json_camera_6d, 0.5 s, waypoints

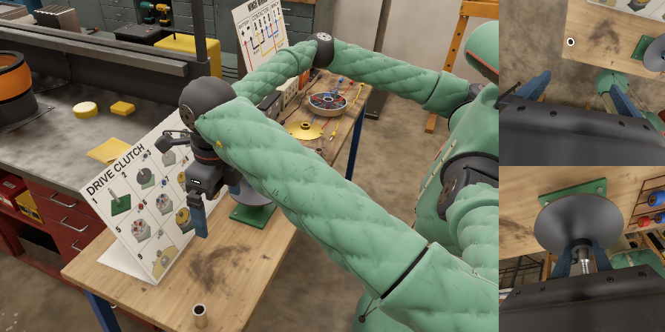R 13 33 1071, 44 82 37, 44 -56 70, 38. L -55 77 685, 2 79 61, 44 -56 70, 110. Base. Camera 807, -2 -79 -61
{"right": {"position": [0.013, 0.033, 1.071], "rotation": [-0.783, 0.146, 0.605, 0.439, -0.559, 0.703], "gripper": 0.038}, "left": {"position": [-0.055, 0.077, 0.685], "rotation": [-0.897, -0.256, 0.360, 0.442, -0.558, 0.703], "gripper": 0.110}, "base": [0.000, 0.000, 0.000]}

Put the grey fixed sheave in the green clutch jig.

{"right": {"position": [0.014, 0.071, 1.101], "rotation": [-0.783, 0.146, 0.605, 0.440, -0.558, 0.703], "gripper": 0.000}, "left": {"position": [-0.055, 0.077, 0.685], "rotation": [-0.897, -0.256, 0.360, 0.442, -0.557, 0.703], "gripper": 0.110}, "base": [0.000, 0.000, 0.000]}
